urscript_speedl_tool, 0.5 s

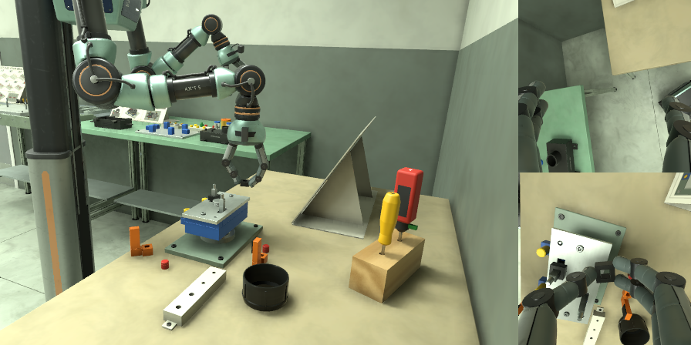R -22 271 868, 0 100 0, 100 0 -7, 18, tips 0 -17 145, 12 17 147, -12 18 146. L -65 79 1449, 47 88 6, -53 33 -78, 126, tips 0 76 145, 12 -74 147, -12 -74 147. Base. Camera 418, 1 28 96, 100 -5 0

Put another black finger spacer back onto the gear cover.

speedl(in_tool([-0.145, -0.065, -0.054, 0.00, 0.00, 0.53]), a=5) # right
rq_move(249) # right
set_thumb([0.000, 0.000, 0.000]) # right
set_index([0.000, 0.000, 0.000]) # right
set_middle([0.000, 0.000, 0.000]) # right
speedl(in_tool([0.001, 0.001, 0.000, 0.00, 0.00, 0.00]), a=5) # left
rq_move(0) # left
set_thumb([0.000, 0.000, 0.000]) # left
set_index([0.000, 0.000, 0.000]) # left
set_middle([0.000, 0.000, 0.000]) # left
set_base([0.000, 0.000, 0.000])
